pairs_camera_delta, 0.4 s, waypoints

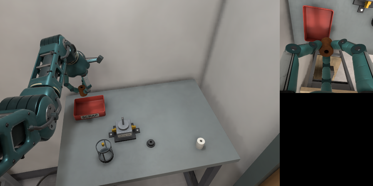R -232 -19 782, 1 70 71, -19 70 -69, 24, tips 0 -20 152, 17 10 151, -18 10 152. Base. Camera 716, -1 -71 -71

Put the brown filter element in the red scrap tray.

position x=-2 y=-1 z=+4 rotation rx=-0.2 ry=+0.1 rz=-0.1 grip=-15 thumb thumb_x=+0 thumb_y=+16 thumb_z=-8 index index_x=-19 index_y=-11 index_z=-11 middle middle_x=+21 middle_y=-13 middle_z=-12 | base forward=+37 left=+0 turn_left=+0.0
